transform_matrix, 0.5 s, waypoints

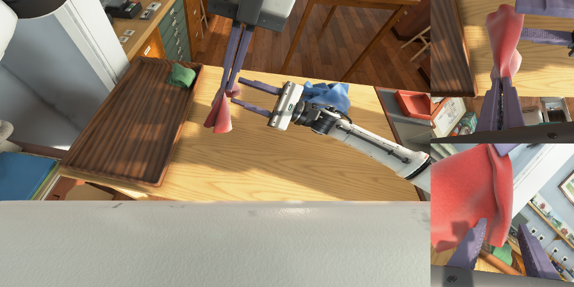R 518 -69 160, 36 93 10, 75 -35 56, 50. L 446 -27 252, -18 20 -96, -15 -97 -17, 4. Base. Head 0 60. Camera 137 0 505, 50 0 -87, 0 -100 0
right matrix: -0.553 0.750 0.364 0.518 0.130 -0.353 0.926 -0.069 0.823 0.560 0.097 0.160; gripper: 0.050
left matrix: 0.972 -0.147 -0.185 0.446 -0.110 -0.974 0.200 -0.027 -0.209 -0.174 -0.962 0.252; gripper: 0.004
base: 0.000 0.000 0.000
head: 0.001 1.046

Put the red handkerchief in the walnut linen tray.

right matrix: -0.558 0.745 0.365 0.520 0.134 -0.353 0.926 -0.063 0.819 0.566 0.097 0.160; gripper: 0.041
left matrix: 0.972 -0.146 -0.185 0.446 -0.108 -0.974 0.199 -0.026 -0.209 -0.173 -0.962 0.252; gripper: 0.000
